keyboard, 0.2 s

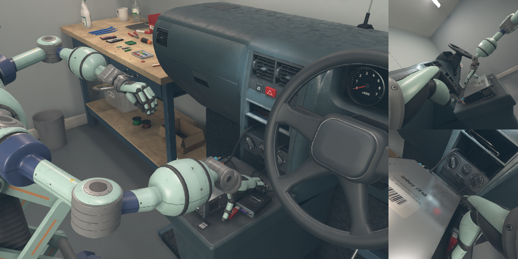R 121 709 812, 5 100 5, 71 -7 70, 96, tips 8 -32 110, 25 127 110, 3 127 111, -17 136 104. L -172 538 1102, 50 79 -36, -64 61 46, 0, tips 14 -45 123, 22 -52 126, 4 -50 125, -12 -51 122. Camera 713, -1 49 87, 100 2 0

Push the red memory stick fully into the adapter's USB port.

R> a1 r3 w1 i1 e1 l1 thumb 3 -1 0 ring 0 1 -1
